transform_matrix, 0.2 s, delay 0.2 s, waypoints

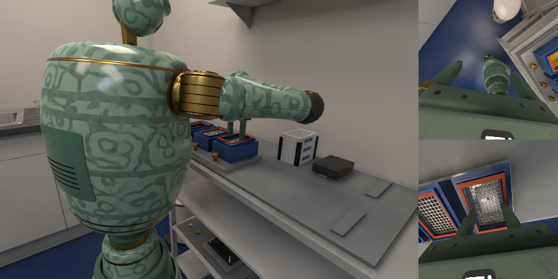R 427 -168 116, 0 0 -100, -36 -93 0, 55. L 380 345 219, 0 0 -100, 29 -96 0, 110. Base. Camera -368 -533 400, 80 50 -33, 53 -85 1
right matrix: 0.934 -0.356 0.000 0.427 -0.356 -0.934 0.004 -0.168 -0.001 -0.004 -1.000 0.116; gripper: 0.055
left matrix: 0.958 0.288 0.004 0.380 0.288 -0.958 0.003 0.345 0.005 -0.002 -1.000 0.219; gripper: 0.110
base: 0.000 0.000 0.000

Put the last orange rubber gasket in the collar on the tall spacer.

right matrix: 0.936 -0.353 -0.001 0.426 -0.353 -0.936 0.002 -0.168 -0.001 -0.002 -1.000 0.106; gripper: 0.060
left matrix: 0.958 0.288 0.004 0.380 0.288 -0.958 0.004 0.345 0.005 -0.002 -1.000 0.218
